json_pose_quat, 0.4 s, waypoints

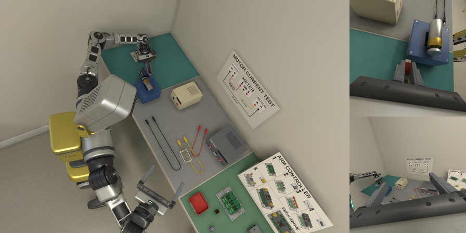R 262 -307 1363, 74 67 -7, 68 -73 11, 110. L 437 447 952, 15 -59 -79, -97 -24 0, 15. Base. Camera 71 -427 2164, 32 37 -87, 93 -29 22
{"right": {"position": [0.262, -0.307, 1.363], "rotation": [0.212, -0.666, -0.301, -0.648], "gripper": 0.110}, "left": {"position": [0.437, 0.447, 0.952], "rotation": [0.198, 0.745, -0.584, 0.255], "gripper": 0.015}, "base": [0.000, 0.000, 0.000]}

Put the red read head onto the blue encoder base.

{"right": {"position": [0.262, -0.307, 1.364]}, "left": {"position": [0.436, 0.453, 0.951], "rotation": [0.198, 0.745, -0.584, 0.254], "gripper": 0.008}}
